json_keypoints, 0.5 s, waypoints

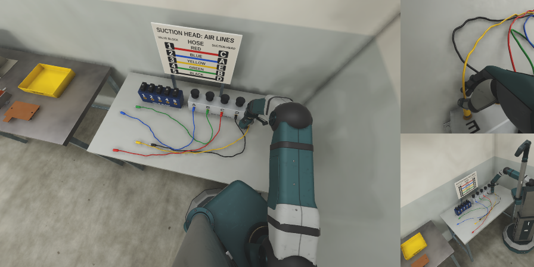R 497 396 51, 64 -9 -76, -73 24 -64, 14, tips 15 32 124, 24 61 125, 6 62 125. Base. Head 53 66. Camera -25 221 923, 24 33 -91, 80 -60 0
{"arm": {"points": [419.8, 406.8, 142.6, 509.0, 392.1, 61.9, 484.1, 400.2, 40.1], "thumb": [15.3, 32.1, 124.2], "index": [23.7, 60.5, 125.5], "middle": [6.1, 61.8, 125.0]}, "base": [0.0, 0.0, 0.000], "head": [0.931, 1.151]}

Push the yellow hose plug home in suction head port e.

{"arm": {"points": [419.9, 406.7, 142.7, 503.9, 393.7, 57.4, 489.3, 398.5, 44.7], "thumb": [15.5, 38.8, 124.4], "index": [24.1, 50.5, 124.9], "middle": [6.1, 54.0, 125.0]}}
